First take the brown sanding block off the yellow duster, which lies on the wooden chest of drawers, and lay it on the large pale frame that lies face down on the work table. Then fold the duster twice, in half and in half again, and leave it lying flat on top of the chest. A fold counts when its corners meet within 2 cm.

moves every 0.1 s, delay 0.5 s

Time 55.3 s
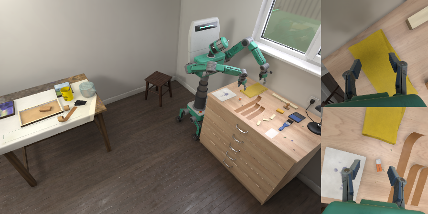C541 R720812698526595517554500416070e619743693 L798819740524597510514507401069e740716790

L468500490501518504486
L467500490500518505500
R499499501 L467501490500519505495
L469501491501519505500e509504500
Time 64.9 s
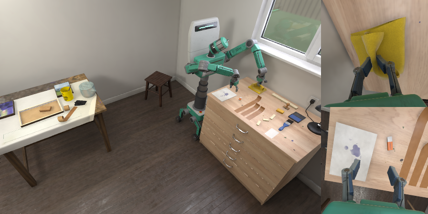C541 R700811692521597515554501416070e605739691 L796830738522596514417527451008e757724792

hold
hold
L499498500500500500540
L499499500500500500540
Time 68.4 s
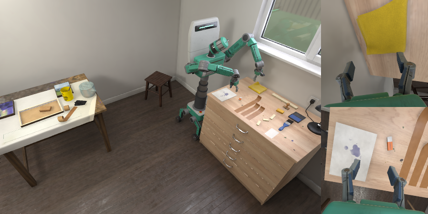C541 R700811692521597515554501416070e605739691 L790815750530594518419535452098e746712803

done
